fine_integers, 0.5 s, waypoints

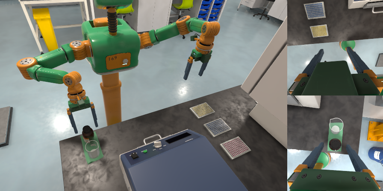R 373 -235 99, 38 1 -93, 2 -100 0, 77. L 377 299 261, -1 0 -100, 0 -100 0, 80. Camera 846 -217 735, -63 34 -70, 41 91 7
37307,-23521,9925,-30805,-346,-6077,7716,37695,29853,26124,-31392,-43,185,8000

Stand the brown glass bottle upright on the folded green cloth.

35843,-23547,17023,-30892,-361,-6000,8000,37709,29857,26133,-31402,-40,174,8000
